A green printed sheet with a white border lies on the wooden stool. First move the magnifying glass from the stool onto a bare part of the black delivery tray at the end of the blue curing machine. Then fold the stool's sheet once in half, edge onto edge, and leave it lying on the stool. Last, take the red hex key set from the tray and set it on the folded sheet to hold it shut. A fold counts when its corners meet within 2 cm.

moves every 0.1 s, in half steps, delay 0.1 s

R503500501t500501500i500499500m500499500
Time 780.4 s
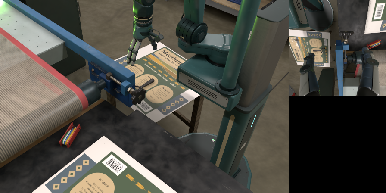C544 R499651464500600500430500428106t500437622i510562623m490562623e544591500

R503508517500506500500t500509500i500491500m500491500
R505522542500512500500t500512500i500488500m500488500
R505536568500522500500t500511499i500489499m500489499
R505546587500532500500t500508499i500490499m500490499
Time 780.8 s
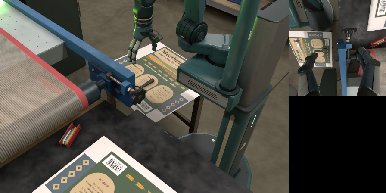C544 R499654470500600500426500433092t500446623i510552624m490552624e545590502

R506550596500540500500t500507500i500489500m500489500
R505552598500544500500t500506500i500488500m500488500
R505552598501546502500t500506500i500488500m500488500
R506552596501550502500t500507500i500495500m500495500
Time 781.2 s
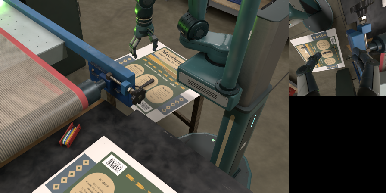C544 R500665490501600500409500458070t500455622i510539623m490539623e550590510

R506552596500552500500t500508500i500495500m500495500
R506552596500552500500t500508500i500496500m500496500
R506554596501554502500t500498500i500499500m500499500
R506554596501554502500t500506499i500492499m500492499
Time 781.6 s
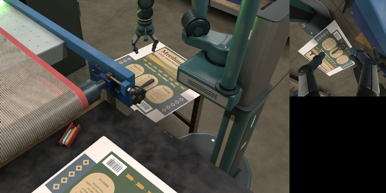C544 R501677510500600499400500495056t500463622i510533623m490533623e550590515

R506554596503554501500t500503500i500499500m500499500
R505556594503552501500t500505500
R504558592501550502500t500507500i500496500m500496500
R504560592501550502500t500502500i500501500m500501500
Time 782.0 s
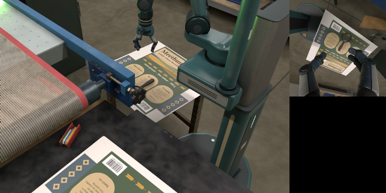C544 R501690531500600499406501534050t500466622i510531623m490531623e543592522

R505562591503548501500
R505564587503544501500t500498500
R502570579501538502500
R501580570501534502500
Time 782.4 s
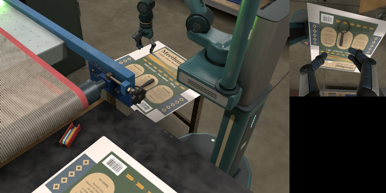C544 R502704550500600499423501564049t500468622i510531623m490531623e533598534

R503578550501524502500
R502568525501512502500
R501546509
R501520502
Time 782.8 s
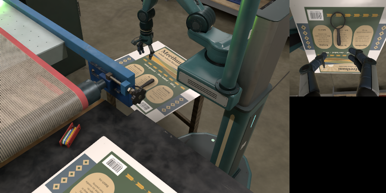C544 R503719559500600499434501575050t500467622i510532623m490532623e524609546

hold
hold
hold
hold
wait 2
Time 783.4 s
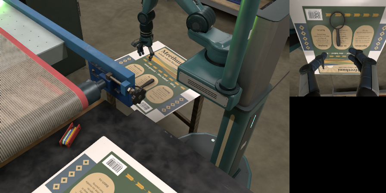C544 R503721559500600500434500575050t500467622i510532623m490532623e522611547

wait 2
R503508501e500512500
R503526501e500528500
R503542501e498544501
R502550499e497550502
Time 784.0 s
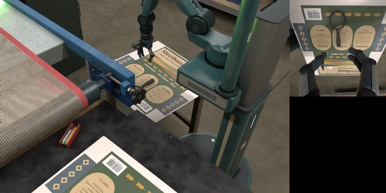C544 R503725559500600500434500575050t500467622i510532623m490532623e522614547

R502550499e495550503
R503544501e497544502
R503538501e500540500
R502526499e506532494
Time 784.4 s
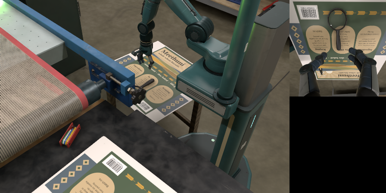C544 R503735559500600500434500575050t500467622i510532623m490532623e521624548

Re507516496
R503500501
hold
R503502501
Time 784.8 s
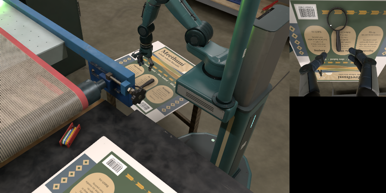C544 R503737559500600500433500575050t500467622i510532623m490532623e523628547

hold
R502506499t500505500i500495500m500495500
R502526499
R499550498t500505500i500495500m500495500
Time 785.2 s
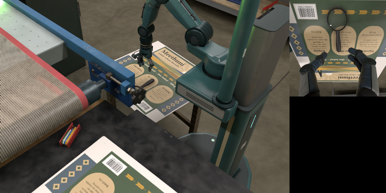C544 R502739559500600500434500575046t500469622i510530623m490530623e522628547

R496570498502500499500t500501500i500499500m500499500
R498580497t500509498i500493499m500493499
R498580497t500501500i500499500m500499500
R501574497t500509498i500493499m500493499
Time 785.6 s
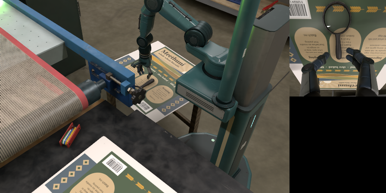C544 R502754558501600500433501575035t500476621i510525623m490525623e515640550

R501562497t500498501i500501501m500501501
R500552500
R500544500
R502536499i500501500m500501500
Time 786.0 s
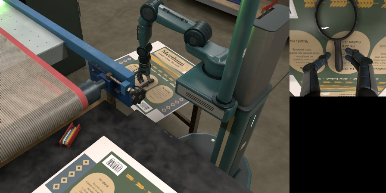C544 R501768558501600500434500575034t500476622i510524623m490524623e510653553

R503518501
R504508500
hold
hold
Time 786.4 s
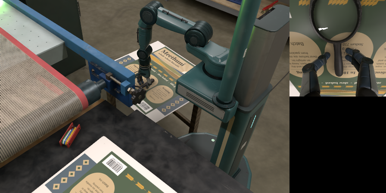C544 R501770558500600500434500575035t500475622i510524623m490524623e510657553

Rt500504500i500496500m500496500
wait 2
Rt500499500i500496500m500496500
Rm500495500
hold
Rt500508498i500496499m500495499
Rt500520494i500487496m500486496
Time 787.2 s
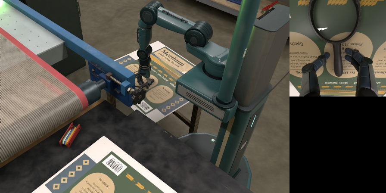C544 R501770558500600501434499575035t500474622i510523623m490523623e510657553

Rt500531487i500478492m500478492
Rt500528487i500477492m500477492
Rt500518491i500483494m500481494
Rt500510496i500488496m500488496
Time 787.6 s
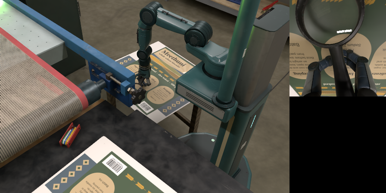C544 R501771558500600500433500575000t500500612i510505617m490506617e510658553

Ri500489496m500488496
R502498499t500511495i500488496m500488495
Rt500510496i500489496m500489496
hold
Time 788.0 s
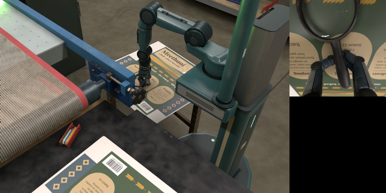C544 R501771558500600500433500575000t500501614i510502618m490502618e509658553

R503492501t500511494i500488495m500488495
R502462499t500512493
R502430496500498500500i500488494m500487494
R502406492500494500500t500510494i500490495m500489495
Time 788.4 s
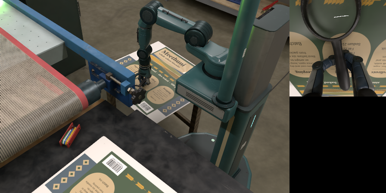C544 R501768558500600500434500575000t500502616i510501619m490501620e510654553

R503394486500492500500t500511493i500489494m500488494
R504392476500488500500t500514491i500486492m500487492
R503394467500484500500t500517488i500484490m500484490
R504394462499480498500i500484491
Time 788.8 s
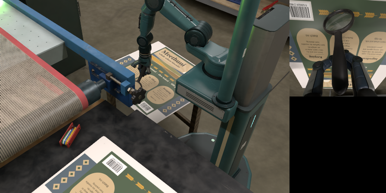C544 R501747555500600501429499571000t500502616i510500620m490500620e516634547

R505396459499480498500
R504398457499480498500t500512491m500489494
R502398458499478498500
R503420467499482498500t500512491i500488494m500488494
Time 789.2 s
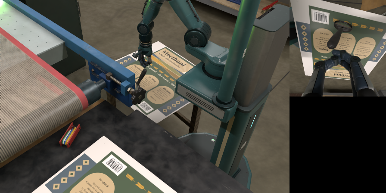C544 R502724547500600501420499560000t500508614i510494617m490495617e528617535

R504460483t500490507i500507505m500507505
Rt500488508i500509506m500509506
hold
R501500502
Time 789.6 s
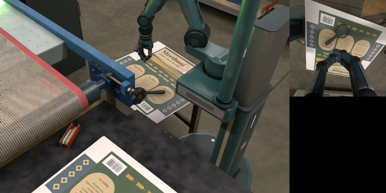C544 R502714542500600501415500553000t500505617i510497620m490497620e536612530

hold
hold
Rt500490505
Ri500506503
Rm500506503
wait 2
Rt500489504
Ri500507502m500507502
Ri500507503m500507503
Ri500508503m500508503
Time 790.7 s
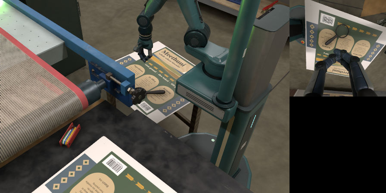C544 R502714542501600501415500553000t500504617i510497621m490497621e536613530

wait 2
Rt500489505i500509504m500509504
hold
Rt500489504
Rm500510504
hold
Rt500490504m500510504
Rt500491504
hold
Rm500510505
hold
Rt500491503
Rt500490503
hold
Rt500491503i500510505m500510505
R504502500500502500500m500511505
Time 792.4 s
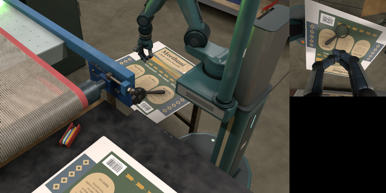C544 R502714542501600501415500553000t500502615i510494619m490494619e536613530

R509518499500514500500t500485504i500518506m500518506
R512536500500528500500t500474505i500527507m500527507
R513546501500534500500t500467504i500532506m500532506
R515550502501536502500t500467505
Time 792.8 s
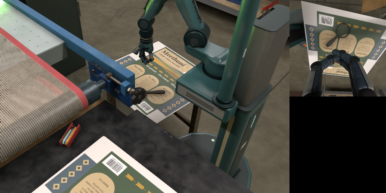C544 R503720542501600500423501564000t500495616i510500621m490500621e533614531

R515550502501538502500t500483501i500521501m500520501
R517550501498538501500t500495501i500510500
R514550500498536501500t500500501i500504499m500504499
R515550502501536502500t500502501
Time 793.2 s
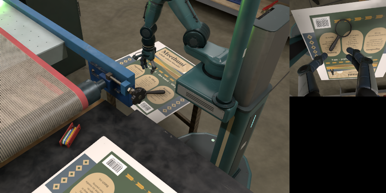C544 R506731543501600500444501583044t500469620i510528625m490527625e525619535

R515548502501538502500t500502501i500499499m500499499
R514548500501538502500t500502501
R514550500500536500500
R515552502500536500500t500501501i500499500
